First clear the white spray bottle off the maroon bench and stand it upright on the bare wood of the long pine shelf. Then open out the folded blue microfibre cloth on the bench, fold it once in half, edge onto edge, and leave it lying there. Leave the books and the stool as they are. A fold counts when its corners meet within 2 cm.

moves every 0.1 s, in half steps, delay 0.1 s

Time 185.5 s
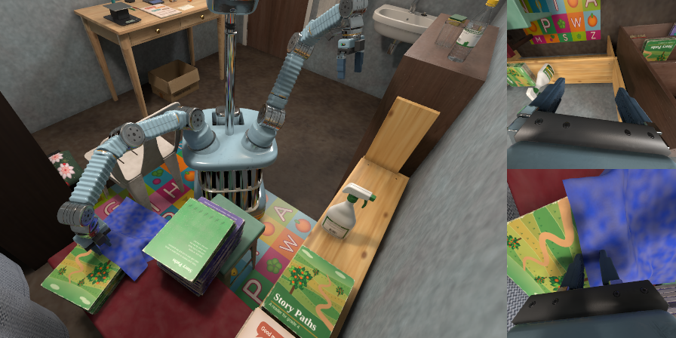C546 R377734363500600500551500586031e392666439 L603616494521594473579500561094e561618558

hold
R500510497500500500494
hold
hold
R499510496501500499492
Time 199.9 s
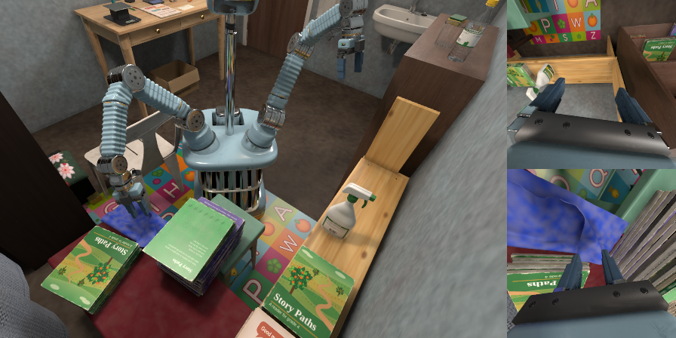C546 R406724394528592474596473509038e391627475 L603616494521594473579500561094e562618557

R496516507500526475503
R496516507501526476500
R494514506503526475500
R493516507503526475500
R493516504503526475504e476508521
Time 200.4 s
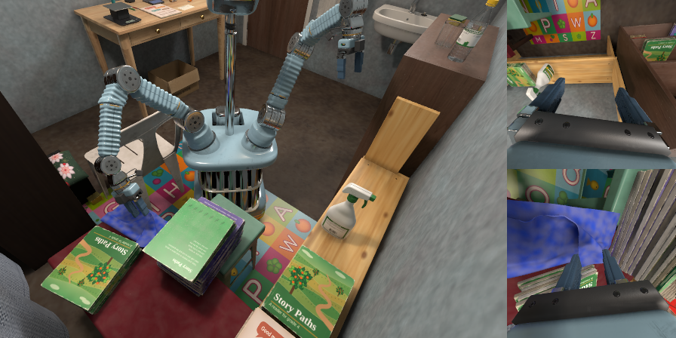C546 R405727396542584466587452487041e386630478 L603616494521594473579500561094e562618557

R493516504501526476500
R492516506501526473500
R494516506501526473500
R493516504503526475503
R493516504501526476500
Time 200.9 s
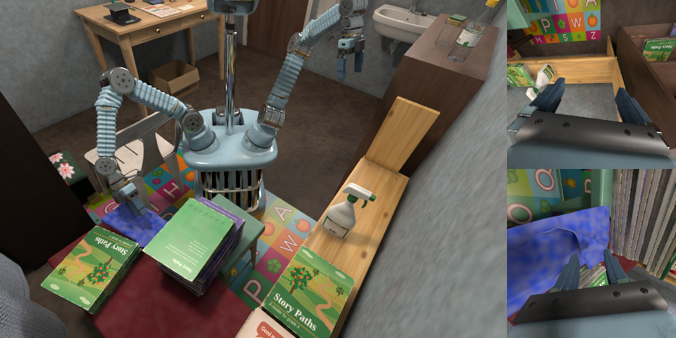C546 R403730398551574456568434467048e379634481 L603616494521594473579500561094e562618557

R493514504501526476500
R493516504503524477500
R496524499501520482500
R503538491500512489500
R507546487500506494503
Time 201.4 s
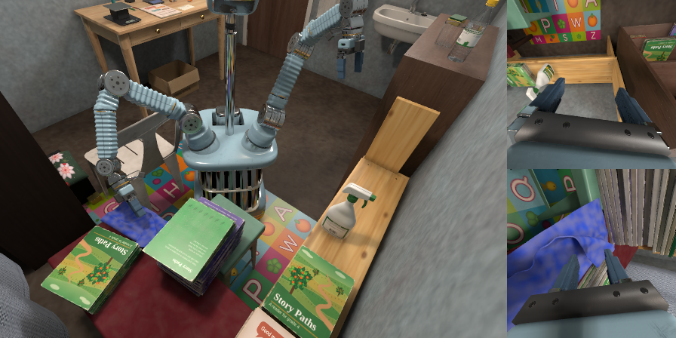C546 R402734399554565446546424455048e373639485 L603616494521594473579500561094e562618557

R508544486
R507534490
hold
hold
R499504499
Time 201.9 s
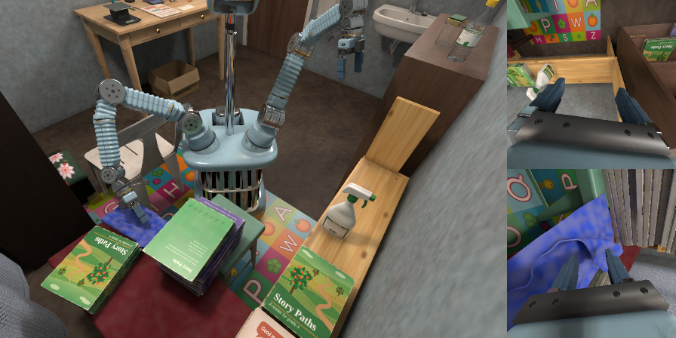C546 R404742397554564445545423454051e368647482 L603616494521594473579500561094e562618557

hold
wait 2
R508502489
R518502479
R522502474
R521502476
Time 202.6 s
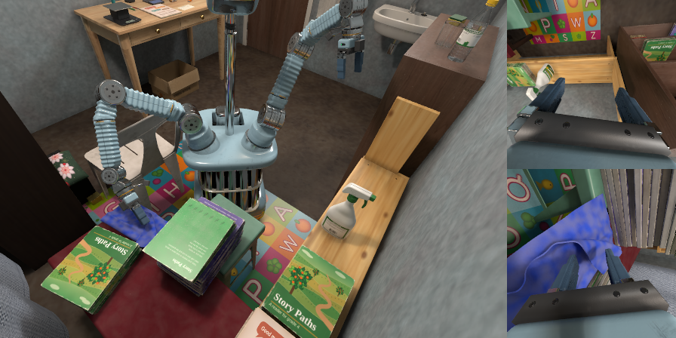C546 R406742395554564445545423454051e368647480 L603616494521594473579500561094e562618557

R518498476
R513494473
R508490472
R504488470
R500492469
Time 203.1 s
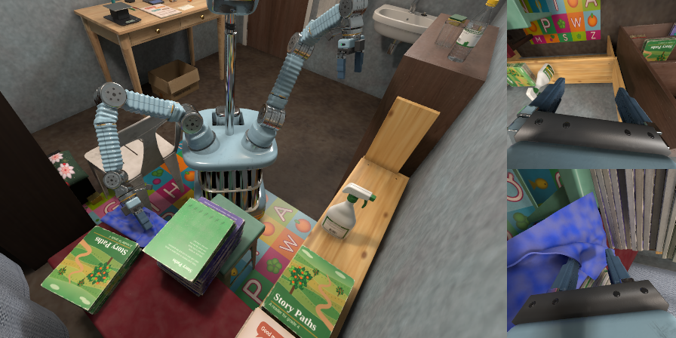C546 R410740388554564445545423454051e370647476 L603616494521594473579500561094e562618557

R498500467
R498502467
R496504470500500500484
R496506482
R496508493500500500474
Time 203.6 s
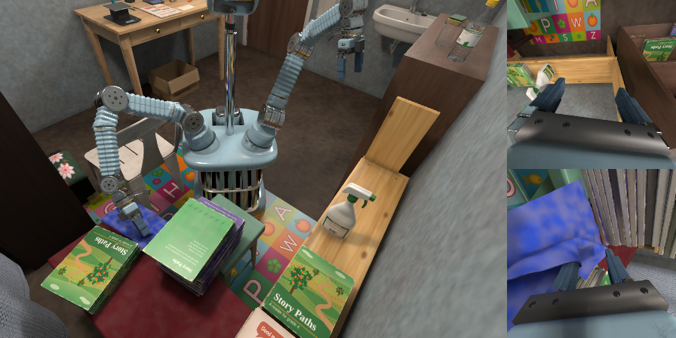C546 R410738381554564445545423454046e373648470 L603616494521594473579500561094e562618557

R494508500
R494510503500500500488
R496510501
R496510501500500500492
R497508500
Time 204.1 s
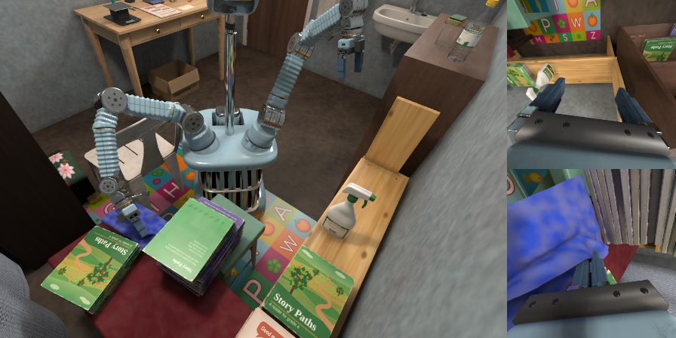C546 R409740381554564445545423454008e372649470 L603616494521594473579500561094e562618557

R497508500
hold
hold
hold
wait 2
R500502500500496506500
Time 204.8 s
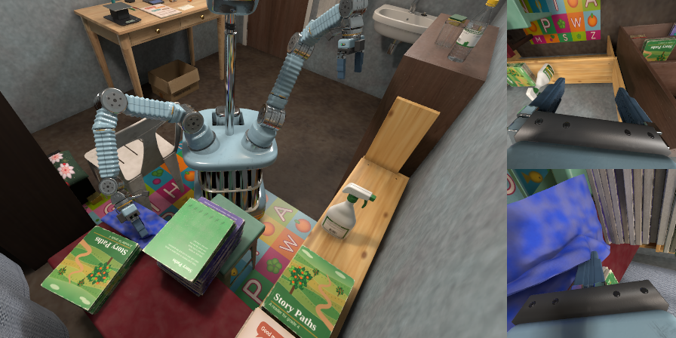C546 R409740381554564445545423454002e372650470 L603616494521594473579500561094e562618557

R501498501500492511500
R503496503502486518500
R506492503502482524500
R506490503500480528500
R504490504499478530500
